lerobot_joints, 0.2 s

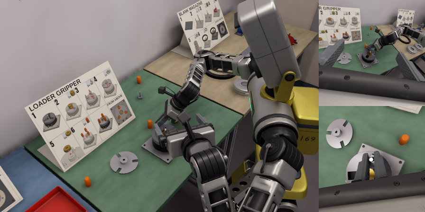R joints 68 41 -78 128 -140 86 80, 444 -98 110, 59 11 -80, 7 -99 -8, 11. L joints 42 56 17 121 -60 86 -5, 342 223 424, 37 -88 -30, -92 -40 5, 110. Torso joints 425. Base. Camera 306 822 990, 11 -76 -64, -99 -13 -1
{"right_j1.pos": 67.9, "right_j2.pos": 41.1, "right_j3.pos": -78.0, "right_j4.pos": 127.6, "right_j5.pos": -140.1, "right_j6.pos": 86.3, "right_j7.pos": 80.0, "right_grip.pos": 10, "left_j1.pos": 42.1, "left_j2.pos": 55.7, "left_j3.pos": 17.0, "left_j4.pos": 120.7, "left_j5.pos": -60.3, "left_j6.pos": 85.8, "left_j7.pos": -5.5, "left_grip.pos": 100, "t1.pos": 425.1, "forward.pos": 0.0, "left.pos": 0.0, "turn_left.pos": 0.0}

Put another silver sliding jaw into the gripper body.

{"right_j1.pos": 67.8, "right_j2.pos": 41.4, "right_j3.pos": -78.1, "right_j4.pos": 127.7, "right_j5.pos": -140.2, "right_j6.pos": 86.1, "right_j7.pos": 79.9, "right_grip.pos": 0, "left_j1.pos": 42.1, "left_j2.pos": 55.7, "left_j3.pos": 17.0, "left_j4.pos": 120.8, "left_j5.pos": -60.3, "left_j6.pos": 85.8, "left_j7.pos": -5.4, "left_grip.pos": 100, "t1.pos": 425.1, "forward.pos": 0.0, "left.pos": 0.0, "turn_left.pos": 0.0}
